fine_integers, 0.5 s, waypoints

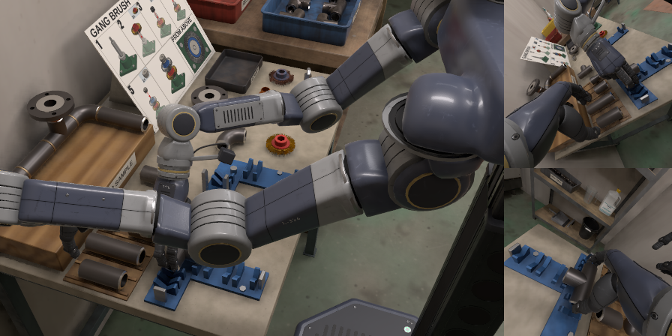R 461 184 63, -12 -3 -99, 1 100 -3, 88, tips 15 -5 124, 23 100 125, 6 97 125, -10 43 56, -22 42 51. L 586 290 156, 0 0 -100, 0 100 0, 56, tips 15 -12 125, 23 -82 125, 6 -82 125, -10 -40 66, -22 -39 59. Base. Camera 145 749 880, 21 -69 -69, -95 -32 2
46063,18377,6278,-101,-30224,404,8784,1476,-460,12410,2341,9957,12522,579,9691,12543,-970,4315,5585,-2186,4209,5110,58598,28984,15650,-25,31388,-58,5562,1451,-1151,12467,2325,-8185,12483,617,-8240,12549,-988,-3999,6624,-2151,-3910,5944,0,0,0

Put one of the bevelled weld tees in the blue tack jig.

46136,18342,5238,-99,-30220,402,7393,1679,3080,12412,2239,7784,12720,480,8215,12521,-979,4337,5564,-2131,4126,5077,58571,28927,15663,-26,31385,-50,5566,1461,-1125,12492,2328,-8165,12482,614,-8261,12553,-967,-4026,6631,-2128,-3937,5920,39,13,-7
